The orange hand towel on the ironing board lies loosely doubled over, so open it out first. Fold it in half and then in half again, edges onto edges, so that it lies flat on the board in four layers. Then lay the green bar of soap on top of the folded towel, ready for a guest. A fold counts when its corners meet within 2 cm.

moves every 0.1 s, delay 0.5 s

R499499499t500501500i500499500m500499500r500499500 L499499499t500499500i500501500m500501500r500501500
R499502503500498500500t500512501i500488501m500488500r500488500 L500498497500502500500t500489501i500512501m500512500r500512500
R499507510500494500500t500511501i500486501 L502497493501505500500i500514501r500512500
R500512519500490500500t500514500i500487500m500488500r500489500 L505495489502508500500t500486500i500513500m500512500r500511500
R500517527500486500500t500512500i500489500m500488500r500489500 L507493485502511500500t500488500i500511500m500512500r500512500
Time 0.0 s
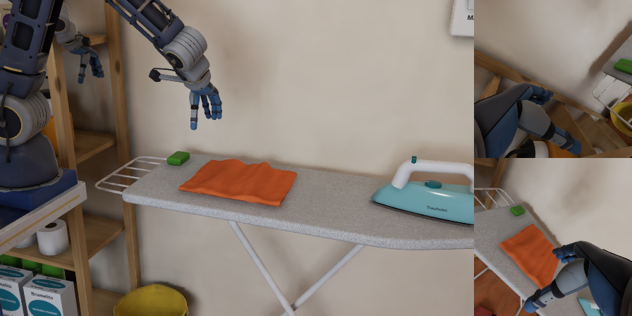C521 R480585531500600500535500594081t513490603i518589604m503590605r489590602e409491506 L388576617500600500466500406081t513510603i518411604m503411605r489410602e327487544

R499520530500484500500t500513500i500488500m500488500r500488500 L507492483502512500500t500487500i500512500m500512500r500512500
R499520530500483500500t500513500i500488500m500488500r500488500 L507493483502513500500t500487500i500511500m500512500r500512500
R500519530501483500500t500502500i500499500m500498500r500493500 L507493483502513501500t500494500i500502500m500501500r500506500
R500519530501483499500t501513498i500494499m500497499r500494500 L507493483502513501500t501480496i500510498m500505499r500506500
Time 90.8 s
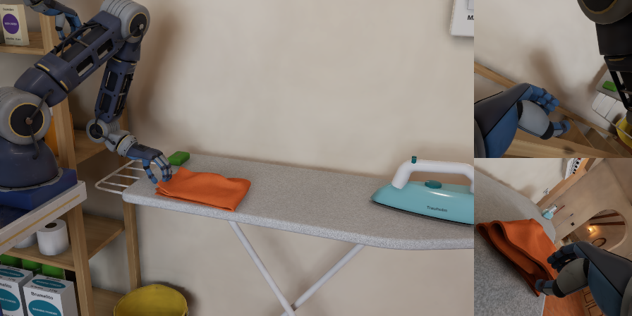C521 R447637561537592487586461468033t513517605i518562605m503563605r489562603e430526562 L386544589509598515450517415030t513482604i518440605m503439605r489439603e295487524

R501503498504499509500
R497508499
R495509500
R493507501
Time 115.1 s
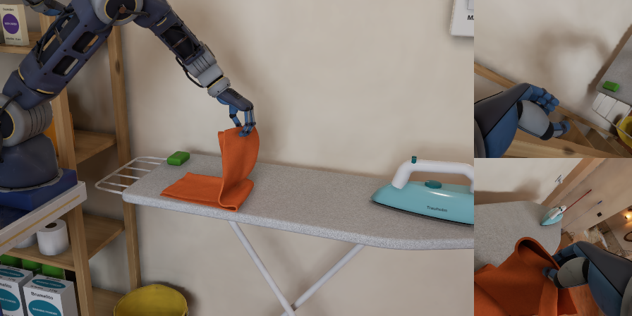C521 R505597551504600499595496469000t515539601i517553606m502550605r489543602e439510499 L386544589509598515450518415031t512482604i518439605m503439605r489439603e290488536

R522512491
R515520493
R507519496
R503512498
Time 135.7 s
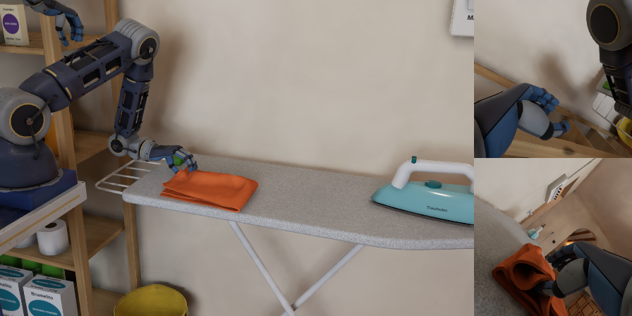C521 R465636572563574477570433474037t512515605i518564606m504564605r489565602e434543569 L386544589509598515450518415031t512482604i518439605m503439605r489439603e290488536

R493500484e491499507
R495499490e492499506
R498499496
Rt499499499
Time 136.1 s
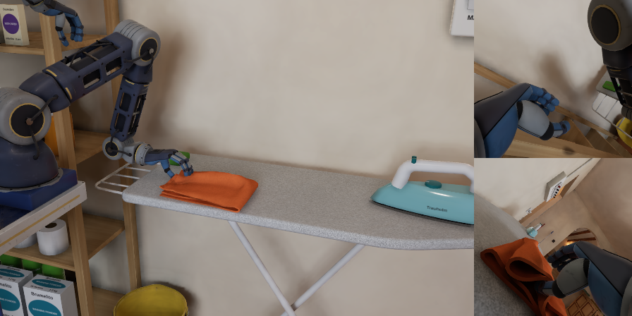C521 R462637566563574477570433474037t513515605i518564606m504564605r489565602e434543569 L386544589509598515450518415031t512482604i518439605m503439605r489439603e290488536

hold
hold
R496499501t499498500
R492499502
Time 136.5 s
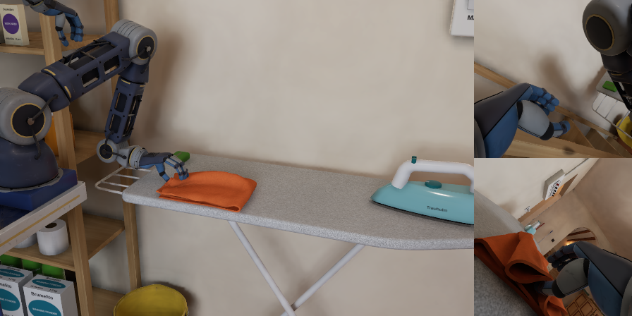C521 R460638561563574477570433474037t513515605i518564606m504564605r489565602e432543571 L386544589509598515450518415031t512482604i518439605m503439605r489439603e290488536

R486499504501500501500
R483498507501500502500
R483495508502499506500
R485493508503497510500t500496501i500504500m500504500r500504500
R492492506503495514500
R499493504503493515500t500498500e508470474
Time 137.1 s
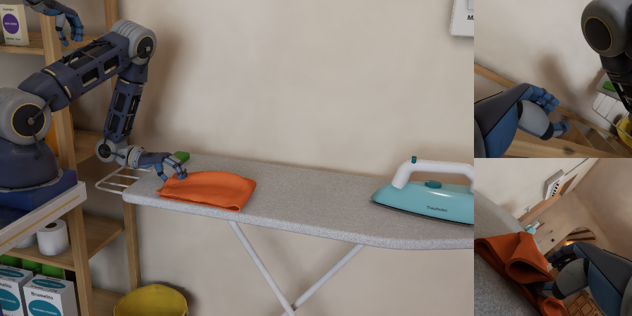C521 R458638562563574477570433474038t513514604i518564606m504564605r489565602e431543572 L386544589509598515450518415031t512482604i518439605m503439605r489439603e290488536

R503493503503493515500r500502500
R504493503503493516500m500501500
R505493503503492516500
R505493502503491515500
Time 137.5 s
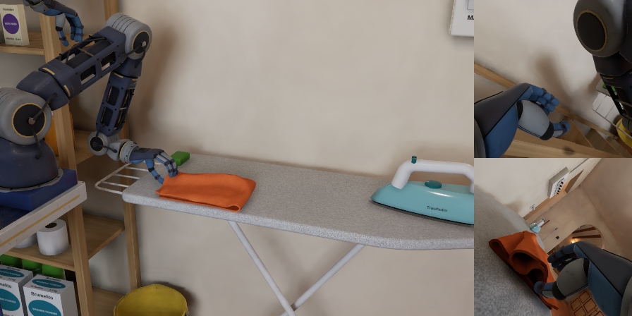C521 R451636565556580480576441474040t512512604i518565606m504565605r489565602e428538572 L386544589509598515450518415031t512482604i518439605m503439605r489439603e290488536

R505493502503490514500
R506493502503490514500
R507494501502488513500
R506495501501487511500
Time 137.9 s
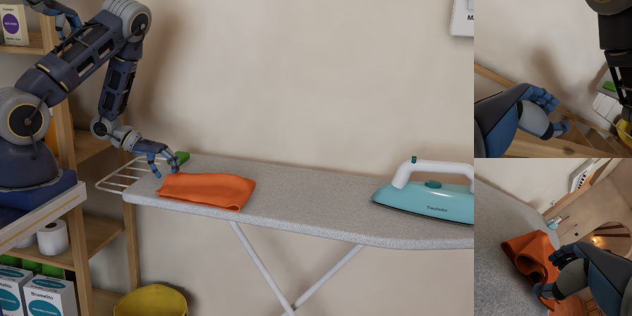C521 R451634568537592489590461481045t513510604i518568606m504568605r489569602e431525559 L386544589509598515450518415031t512482604i518439605m503439605r489439603e290488536

R506495500501486509500e502489474
R507496499501484507500
R506497498501483505500
R505497498501483503500
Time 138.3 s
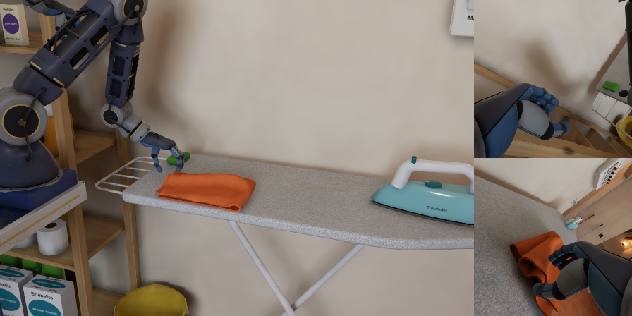C521 R453632569516599496598483494046t513510604i518568606m504569605r489569602e432514545 L386544589509598515450518415031t512482604i518439605m503439605r489439603e290488536

R505497497500483501500
R504498496500483500500
R503499496501483500500
R503499496501483501500
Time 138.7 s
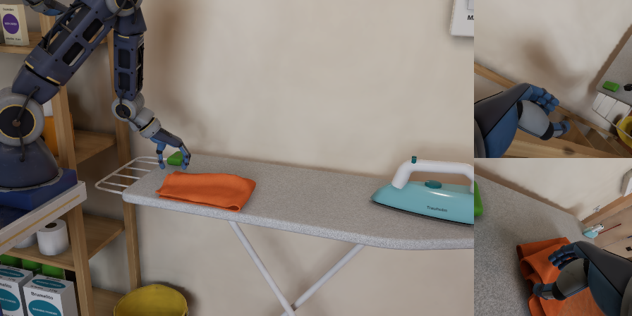C521 R455630570503600499599498516046t513510604i518568606m504569605r489569602e432509534 L386544589509598515450518415031t512482604i518439605m503439605r489439603e290488536

R503498496501483501500
R502498495502483501500
R500499494502483501500e510506470
R499500494502483501500
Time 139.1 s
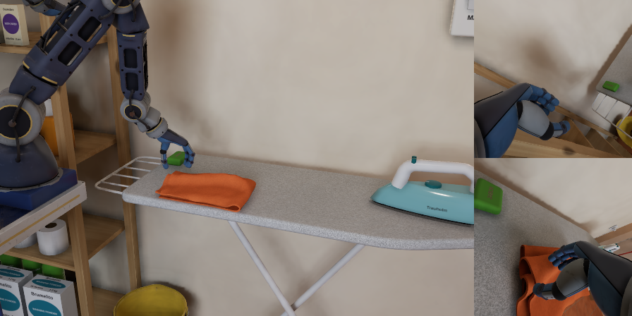C521 R458629569500600500591500541046t513510604i518568606m504569605r489569602e433507526 L386544589509598515450518415031t512482604i518439605m503439605r489439603e290488536

R499500494502483502500
R499499494503483502500
R498500493503483502500
R497500493503485502500
